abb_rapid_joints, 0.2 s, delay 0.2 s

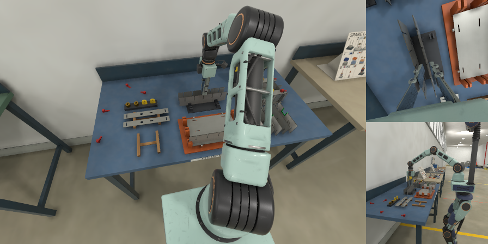R joints 22 54 17 72 -17 57 88, 631 -132 116, 0 0 -100, -100 1 0, 20. Torso joints 402. Base. Camera -8 120 729, 58 -12 -81, -20 -98 0
MoveAbsJ [22.0,54.1,16.9,71.7,-16.6,56.5,88.3], vmax, fine, tool0;
g_MoveTo 20.0;
Set_torso [402.2];
Set_base [0.0,0.0,0.0];

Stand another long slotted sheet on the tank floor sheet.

MoveAbsJ [21.7,56.1,16.3,71.7,-16.8,54.3,88.4], vmax, fine, tool0;
Set_base [-0.2,0.0,0.0];
